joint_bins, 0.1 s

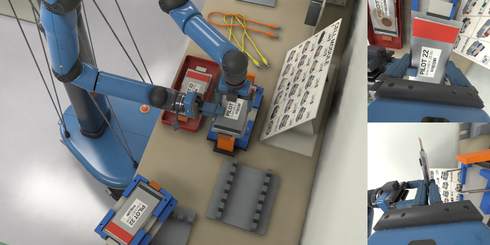R joints -10 -16 90 29 21 -118, 535 -179 182, 100 -1 6, 6 0 -100, 11. L joints -37 44 56 -2 -97 -54, 571 -145 204, 6 0 -100, 100 -1 6, 94. Torso joints 802. Base. Camera 704 -1035 1677, -16 46 -87, 95 31 -2

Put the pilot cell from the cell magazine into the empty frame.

128 128 128 128 128 128 0 128 128 126 128 130 128 255 128 128 128 128
